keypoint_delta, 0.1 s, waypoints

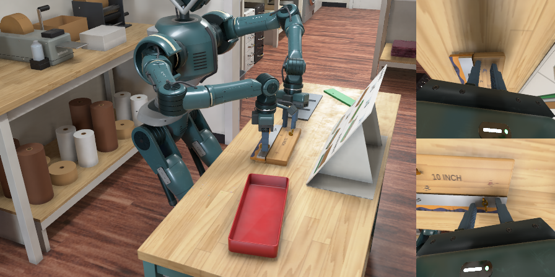R 169 714 1327, 0 100 0, -10 0 -100, 42. L 274 721 1484, -8 98 -20, 81 -5 -58, 22. Base. Camera 760, -1 46 89, 100 3 0

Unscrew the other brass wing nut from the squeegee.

R501500500500500499499500499 L500505500501500502501500502 B500500500
